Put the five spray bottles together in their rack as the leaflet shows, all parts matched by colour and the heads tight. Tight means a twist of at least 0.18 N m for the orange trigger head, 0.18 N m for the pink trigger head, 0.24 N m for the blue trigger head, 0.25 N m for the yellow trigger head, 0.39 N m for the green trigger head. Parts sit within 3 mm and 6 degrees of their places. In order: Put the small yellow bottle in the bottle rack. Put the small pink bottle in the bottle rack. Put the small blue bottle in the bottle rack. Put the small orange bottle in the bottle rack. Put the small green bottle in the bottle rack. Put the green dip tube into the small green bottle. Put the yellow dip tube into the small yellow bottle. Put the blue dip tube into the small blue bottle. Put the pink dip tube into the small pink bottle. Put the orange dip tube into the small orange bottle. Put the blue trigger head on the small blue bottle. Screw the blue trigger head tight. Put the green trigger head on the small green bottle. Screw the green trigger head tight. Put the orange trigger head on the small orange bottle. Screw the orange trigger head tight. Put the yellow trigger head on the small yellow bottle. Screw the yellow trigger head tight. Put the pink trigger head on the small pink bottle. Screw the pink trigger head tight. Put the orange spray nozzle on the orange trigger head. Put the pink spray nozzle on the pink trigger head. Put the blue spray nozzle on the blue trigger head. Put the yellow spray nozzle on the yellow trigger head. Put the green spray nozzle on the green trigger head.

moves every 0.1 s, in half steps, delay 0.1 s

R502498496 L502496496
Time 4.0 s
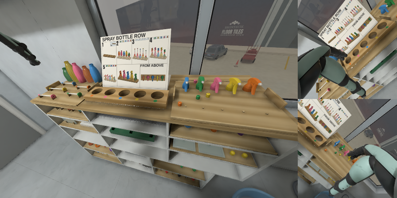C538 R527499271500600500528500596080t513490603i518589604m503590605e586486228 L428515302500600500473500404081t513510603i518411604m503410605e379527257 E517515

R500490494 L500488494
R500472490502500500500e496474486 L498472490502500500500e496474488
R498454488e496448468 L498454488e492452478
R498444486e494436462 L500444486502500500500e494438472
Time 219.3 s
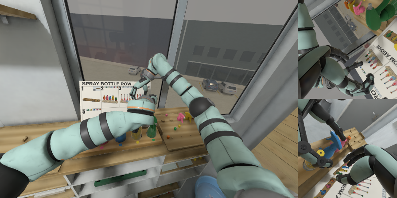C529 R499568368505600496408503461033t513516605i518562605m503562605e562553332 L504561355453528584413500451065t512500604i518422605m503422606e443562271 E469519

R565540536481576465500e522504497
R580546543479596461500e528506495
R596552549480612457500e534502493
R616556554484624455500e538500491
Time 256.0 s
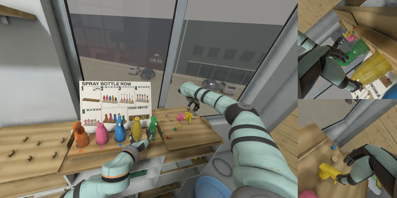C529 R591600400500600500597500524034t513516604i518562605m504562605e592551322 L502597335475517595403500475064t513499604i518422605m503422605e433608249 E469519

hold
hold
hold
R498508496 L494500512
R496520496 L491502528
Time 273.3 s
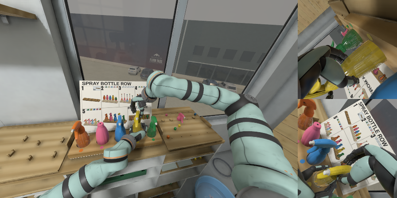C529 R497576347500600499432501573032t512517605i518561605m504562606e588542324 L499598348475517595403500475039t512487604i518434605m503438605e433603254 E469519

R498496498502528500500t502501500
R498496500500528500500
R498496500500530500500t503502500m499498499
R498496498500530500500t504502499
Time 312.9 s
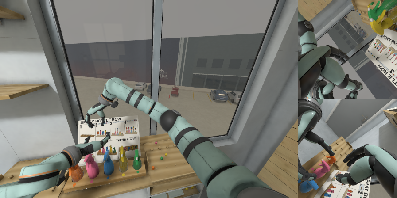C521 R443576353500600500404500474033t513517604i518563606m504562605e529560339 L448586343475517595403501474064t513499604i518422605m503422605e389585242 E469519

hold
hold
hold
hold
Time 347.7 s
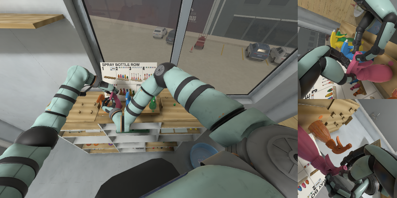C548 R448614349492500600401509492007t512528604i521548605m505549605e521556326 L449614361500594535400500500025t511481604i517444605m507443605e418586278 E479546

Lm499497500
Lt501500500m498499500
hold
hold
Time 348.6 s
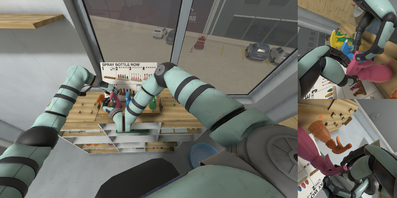C548 R449615349490500600401509490007t513528604i521548605m505549605e522556326 L449614361500594535400500500033t513483604i518438605m503438605e418586278 E479546

hold
R502500498
hold
hold
R502498500500498500500
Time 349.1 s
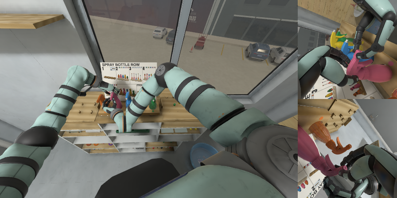C548 R449615348489499599401509490007t513528604i521548605m505549605e522556327 L449614361500594535400500500033t513483604i518438605m503438605e418586278 E479546

R502498500498498498500
R502500500
R502500500500500498500
hold
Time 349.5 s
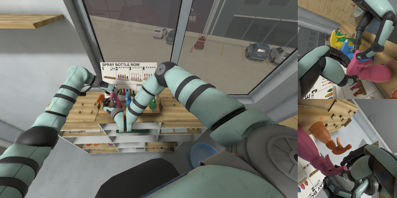C548 R449615348489500599401510489007t512528604i521548605m505549605e522555327 L449614361500594535400500501033t513483604i518438605m503438605e418586278 E479546

hold
R502500500498500498500
hold
hold
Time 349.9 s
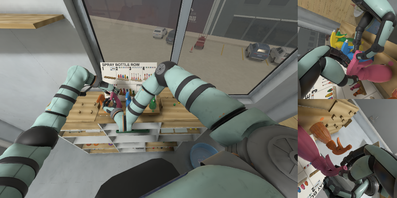C548 R449615349488501599401511488007t512528604i521548605m505549605e522555327 L449614361500594535400500500033t513483604i518438605m503438605e418586278 E479546

hold
R502502500
hold
hold
R502498500500500500500
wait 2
R502498498
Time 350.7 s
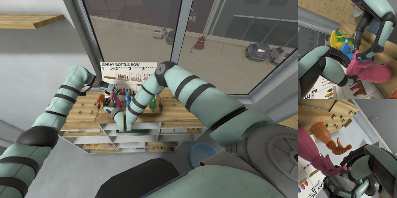C548 R449615349488500599401511488007t512528604i521548605m505549605e522555327 L449614361500594535400500500033t513483604i518438605m503438605e418586278 E479546

R502496498
hold
hold
hold
Rt503513496
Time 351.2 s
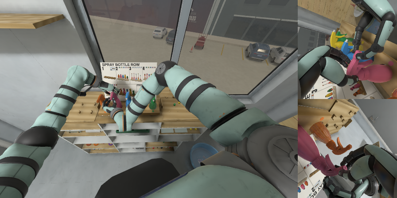C548 R449615349488501599401511488007t513528604i521548605m505549605e522554327 L449614361500594535400500500033t513483604i518438605m503438605e418586278 E479546

Rt501506499i499496499m500497499
Rt499500500i500501500m500501500
Rt500499500
Rt500499500i500502500m500502500
Rt500498500i500502500m500502500
Rt500497500i500503500m500503500
Rt501491500i500510500m500510500
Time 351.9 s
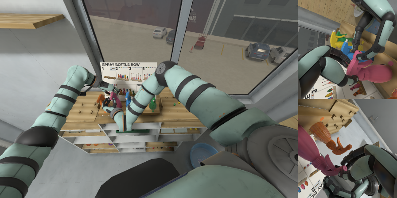C548 R449615349488501599401511488012t512526605i521550605m505551606e522555327 L449614361500594535400500500033t513483604i518438605m503438605e418586278 E479546

Ri499510500m500510500
Rt500494500i499508500
hold
hold
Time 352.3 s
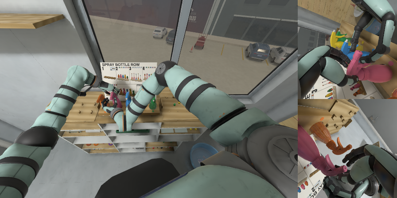C548 R449615349488501599401511488030t513518605i520560605m505561606e522555327 L449614361500594535400500500033t513483604i518438605m503438605e418586278 E479546

Rt500501500i500499500m500499500
R502500494 L502492496
R504502486 L502484494
R507500474498500500500 L504472488
R509498458 L503458480
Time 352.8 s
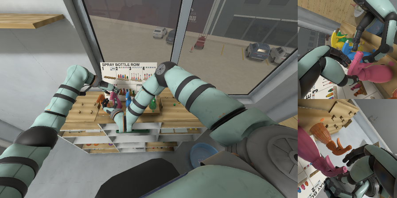C548 R450615346488501599401511488030t513518605i520560605m505561605e522556327 L449612360500594535400499500033t513483604i518438605m503438605e417585277 E479546

R515496446e502514500 L507442472
R520496437e500520498 L511430464
R518496441 L515426458
R515498458 L517424456
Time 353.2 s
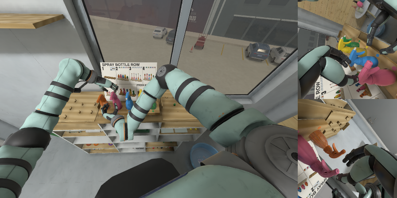C548 R453615335488502599401511488030t513518605i520560605m505561605e523560327 L451599354499594535400499500033t513483604i518438605m503438605e411583276 E479546

R509498476 L515436464
L511454474
L506472484
hold
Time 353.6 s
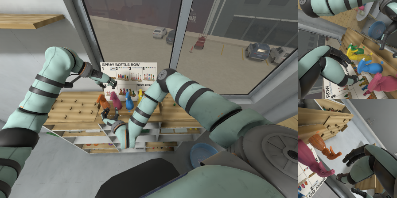C548 R455615331488502599401511488030t513518605i520560605m505561605e524562327 L454587347499594535400499500033t513483604i518438605m503438605e407579275 E479546

R502498498
hold
hold
B498495500
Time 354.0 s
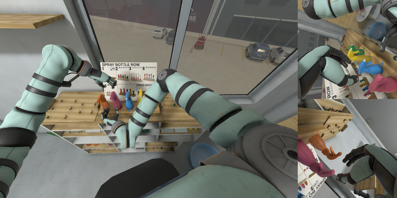C548 R455615331488502599401511488030t513518605i520560605m505561605e524562327 L454587347500594535400499500033t513483604i518438605m503438605e408579275 E479546

B494484499
L510496498 B489470497
B485459496
B482453496
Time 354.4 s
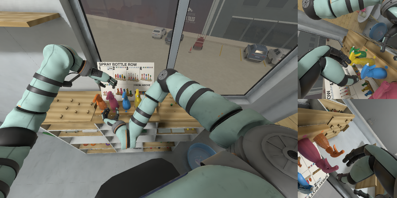C548 R457616331489502599401512488030t513518605i520560605m505561605e526562327 L456587347501594535400500501033t513483604i518438605m503438605e409579275 E479546

B482453496
B485459496
B489471497
B494486499
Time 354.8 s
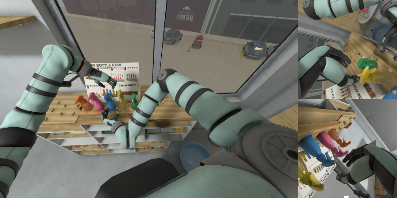C548 R453615331488502599401510488030t513518605i520560605m505561605e520562327 L452587347499594535400499500033t513483604i518438605m503438605e403579275 E479546

hold
hold
hold
hold
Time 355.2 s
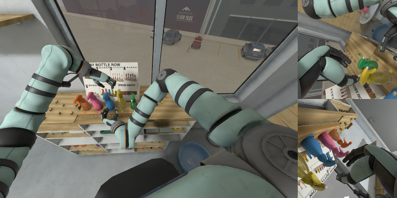C548 R455616331488502599401512488030t513518605i520560605m505561605e525562327 L454587347500594535400500500033t513483604i518438605m503438605e409579275 E479546

hold
hold
hold
hold
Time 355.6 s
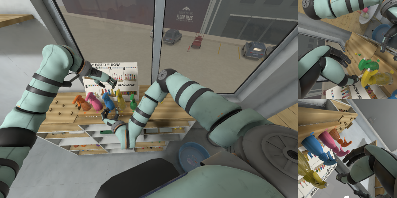C548 R455615331488502599401511488030t513518605i520560605m505561605e523562327 L454587347499594535400499500033t513483604i518438605m503438605e407579275 E479546

hold
hold
E511500
E534498
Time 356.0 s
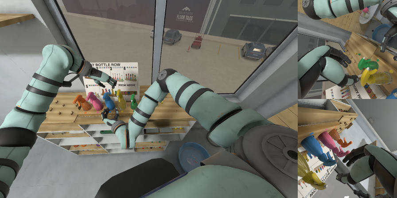C548 R455615331489502599401511489030t513518605i520560605m505561605e524562327 L454587347500594535400500501033t513483604i518438605m503438605e408579275 E479546

E555497
E561496
E544497
hold
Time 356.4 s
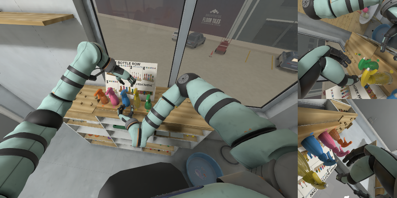C548 R477616339510502599401511510030t513518605i520560605m505561605e544562320 L480587355507594534402500522033t513483604i518438605m503438605e419579295 E491545

hold
hold
hold
hold
hold
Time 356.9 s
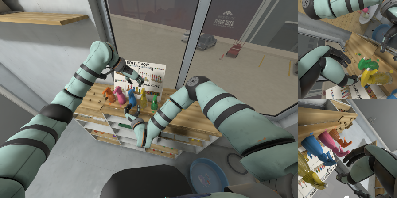C547 R483616340515502599402511515030t513518605i520560605m505561605e549562318 L486587356509594533404500527033t513483604i518438605m503438605e423579299 E494545

hold
R510494500496506502500
R532490505488522510500
R562484512478542519500
R594480516471556521500
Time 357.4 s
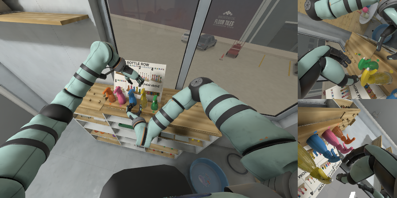C547 R488615341527510596404507526030t513518605i520560605m505561605e552564318 L486587356509594533404500527033t513483604i518438605m503438605e423579299 E494545

R614478515468560519500
R614478513472554513500
R590482508480540509500
R552488503490524504500
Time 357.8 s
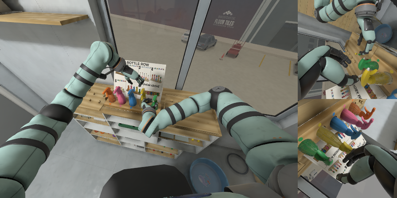C547 R514611345561537570423508563030t513518605i520560605m505561605e575575316 L486587356509594533404499527033t513483604i518438605m503438605e422579299 E494545

R520494499
hold
hold
hold
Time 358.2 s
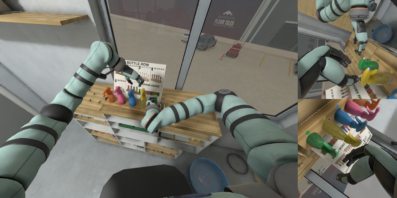C547 R517611345564538567426508566030t513518605i520560605m505561605e577576315 L486587356509594533404500527033t513483604i518438605m503438605e423579299 E494545

hold
hold
R500496500500502502500
R504498514498508508500e504510496
R513498536496518516500e510516492
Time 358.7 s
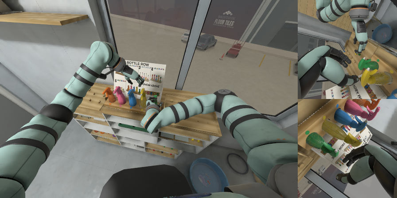C547 R517611345564538567426508567030t513518605i520560605m505561605e577576315 L486587356509594533404499527033t513483604i518438605m503438605e422579299 E494545

R524498559493528526500e516518490
R542500581491538538500e522522485
R569504598491548546500e528530481
R599508609491554552500e533534475
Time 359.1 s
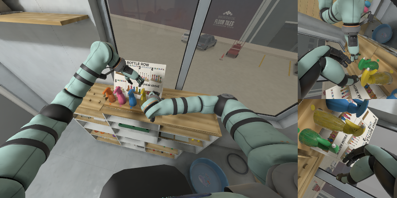C547 R524612361567558545445498584030t513518605i520560605m505561605e582583311 L486587356509594533404500527033t513483604i518438605m503438605e423579299 E494545

R633518613494560558500e539536469
R671530604496564562500e543536465
R702542585500566560500e545536459
R724554556503568556500e545534457
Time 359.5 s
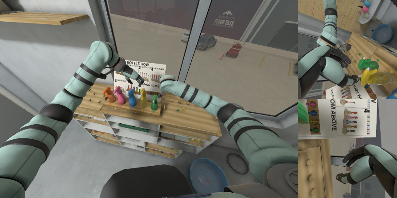C547 R555619385548587511494491599030t513518605i520560605m505561605e590590304 L486587356509594533404500527033t513483604i518438605m503438605e423579299 E494545

R731566524507566550500e543530455
R722572492509560542500e541528455
R701570469509554534500e535522459
R669564454509548526500e527518465
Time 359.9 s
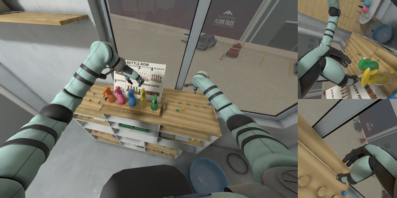C547 R602635390514599497543496590030t513518605i520560605m505561605e599596295 L486587356509594534404499527033t513483604i518438605m503438605e422579299 E494545

R627550453508538518500e521514471
R581534462506524510500e514510482
R539516477504512504500
R512502492502506500500
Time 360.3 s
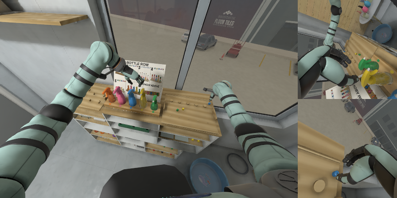C547 R626645383500600500564500577030t513518605i520560605m505561605e603599290 L486587356509594533404499527033t513483604i518438605m503438605e422579299 E494545

hold
hold
hold
hold
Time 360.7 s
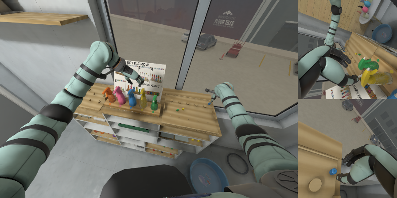C547 R627646382500600500565500576030t513518605i520560605m505561605e603599290 L486587356509594533404499527033t513483604i518438605m503438605e422579299 E494545

hold
R496492496
hold
hold
R498504498 L490510504
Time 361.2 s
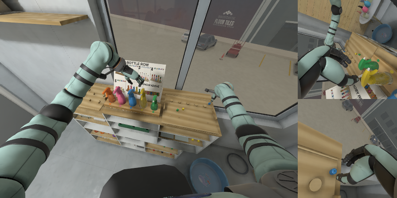C547 R627645382500600500565500576030t513518605i520560605m505561605e603599290 L486587356509594533404499527033t513483604i518438605m503438605e422579299 E494545

R498510500 L480526515
R498512500 L467546527500498500500
R498512500 L455562539
R496504500500498500500 L451570543500498500500
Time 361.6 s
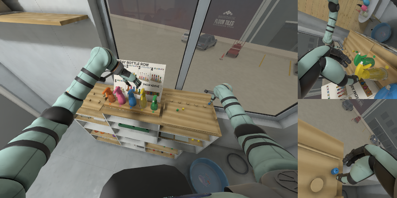C547 R627649383500600500565500576030t513518605i520560605m505561605e602599291 L481596361509594533404500526033t513483604i518438605m503438605e422582298 E494545

L453566539
L463552529
R500496496 L474532519502498500500
L486512506
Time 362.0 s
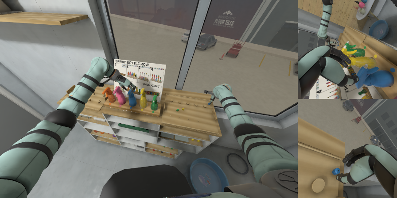C547 R627649383500600500564500576030t513518605i520560605m505561605e602599291 L471610369509594533403500526033t513483604i518438605m503438605e424585297 E494545

L496500500
L498498498
hold
hold
hold
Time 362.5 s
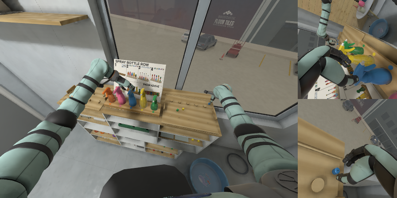C547 R627649383500600500564500576030t513518605i520560605m505561605e602599291 L471611370509594533403500525033t513483604i518438605m503438605e424586297 E494545

L496496496
hold
L496496498
hold
hold
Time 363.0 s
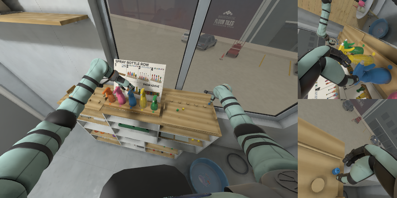C547 R627649383500600500564500576030t513518605i520560605m505561605e602599291 L471611370509594533403500525033t513483604i518438605m503438605e423586297 E494545

hold
R498504498 L500508500
R498514498500502500500t500502500i500498500m501498500 L504520504
R498520498t500505499m500498499 L506530510
R498524498t500502500m500498500 L506534512t500498500i500502500m500502500
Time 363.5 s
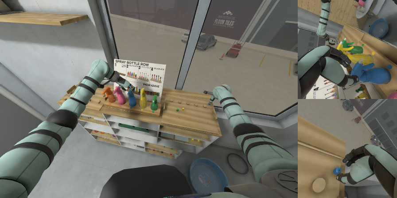C547 R627651383500600500565500576029t513518605i520560605m505560605e601599292 L471613371509594533403500525033t513483604i518438605m503438605e425586297 E494545

R498520498 L504526508t501492499i500505499m500503499
R498512496 L502516504t500498500i500501500m500501500
R496504496 L498506500t500492498i500505499m500503499
Lt499503501i500499501m500500501
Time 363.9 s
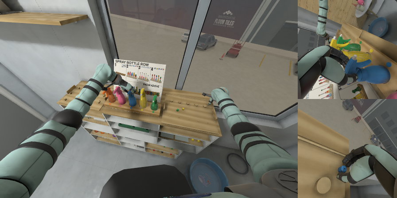C547 R627657383500600500565500576025t513520605i520558605m505558605e599599292 L472620373509594533403500525026t513479604i518441605m503440605e428587297 E494545

L498498496
Rt500503500i500497500m500497500 Lt500501501i500500501m500502500
Rt500505500i500495500m500495500 Lt500496500i500505500m500506500
Rt500505500i500495500m500495500 Lt500494500i500506500
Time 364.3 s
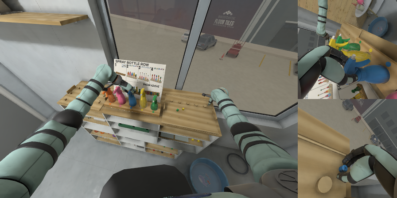C547 R627657383500600500565500576024t513521605i520558605m505558605e599599293 L472620373509594533403500525027t512480605i518441606m503441606e428587298 E494545

Rt500505500i500495500m500494500 Lt500495500i500506500m500505500
Rt500505500i500495500m500494500 Lt500496500i500506500m500506500
Rt500505500i500495500m500494500 Lt500496500i500506500m500506500
Rt500500499i500494500m500499500 Lt500498500i500506500m500506500
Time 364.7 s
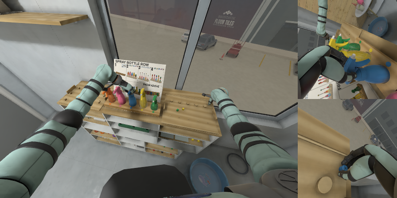C547 R627657383500600500565500576011t513527605i520551606m505551606e599599293 L472620373509594533403500525013t513474605i518449606m503449606e428587297 E494545

Rt500503499i500498500m500498499 Lt501492498i500505498m500503498
Rt500509498i499498499m500496498 Lt502477491i499514494m500506496
Rt501515496i499496498m500493497 L498496498498500500500t505465481i498521488m501510493
Rt501513496i499496498m500494497 Lt505463479i498524487m501512493
